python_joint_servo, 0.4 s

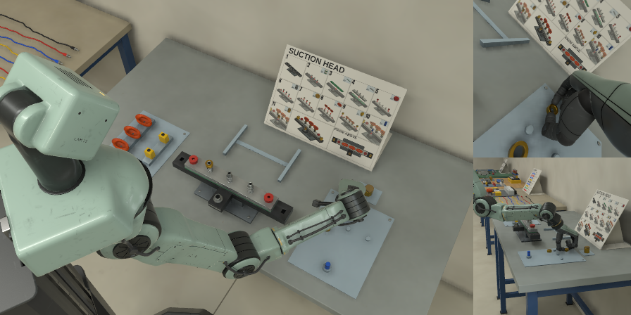R joints 3 25 71 29 -72 -52, 703 73 4, 0 0 -100, 70 72 0, 10, tips 22 35 129, 24 75 130, 8 52 88, -13 49 78. Torso joints 730. Base. Camera 104 -464 1326, 24 54 -81, 89 -45 -4
arm.servo_j([0.053, 0.444, 1.235, 0.498, -1.259, -0.904])
arm.gripper.move(0.010)
arm.move_thumb(0.022, 0.035, 0.129)
arm.move_index(0.024, 0.075, 0.130)
arm.move_middle(0.008, 0.052, 0.088)
arm.move_ring(-0.013, 0.049, 0.078)
torso.move(0.730)
base.move(0.000, 0.000, 0.000)

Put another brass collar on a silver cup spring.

arm.servo_j([0.053, 0.443, 1.308, 0.488, -1.321, -0.869])
arm.gripper.move(0.000)
arm.move_thumb(0.023, 0.041, 0.126)
arm.move_index(0.025, 0.068, 0.128)
arm.move_middle(0.008, 0.052, 0.081)
arm.move_ring(-0.013, 0.049, 0.072)
